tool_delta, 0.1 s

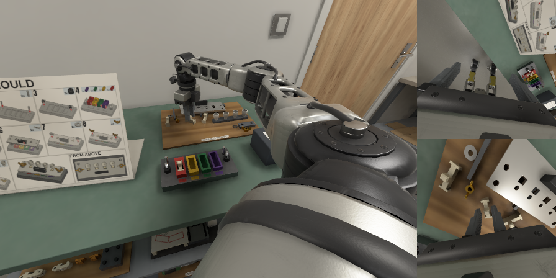R -80 361 588, 0 100 -1, 49 0 87, 23. L -341 99 117, 0 100 0, 59 0 80, 110. Base. Head -53 40. Camera 403, 0 64 77, 100 0 0

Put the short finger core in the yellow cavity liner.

R500500500500500500500 L500500500 B500500500
